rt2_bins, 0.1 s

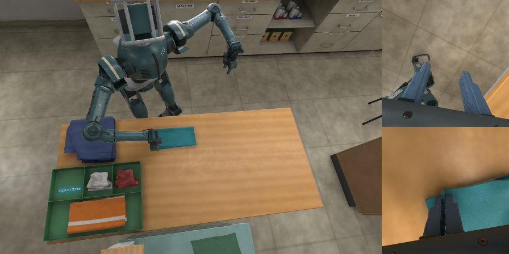R 388 -226 19, -6 4 -100, -83 55 7, 4. L 307 448 175, 1 0 -100, 94 -34 1, 44. Base. Camera 782 -398 1323, -24 30 -92, 64 76 8

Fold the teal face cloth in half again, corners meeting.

0 128 128 130 129 130 128 242 128 128 128 128 128 128 153 128 128 128
